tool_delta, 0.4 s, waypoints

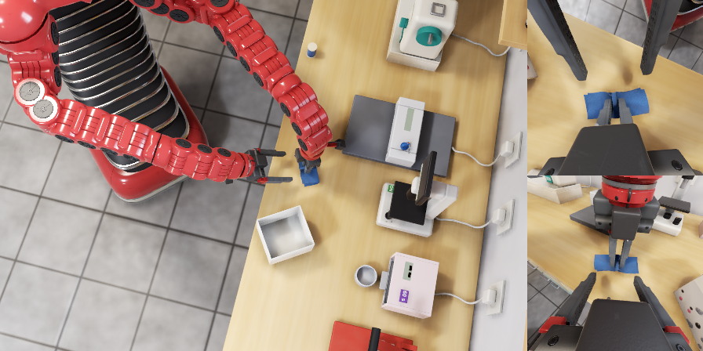R 95 1611 566, 79 59 19, 23 0 -97, 70. L 163 1642 578, 0 100 0, -23 0 97, 13. Camera 1657, 2 95 32, 100 -2 0

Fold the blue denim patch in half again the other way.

R500500500 L501497503500500501494
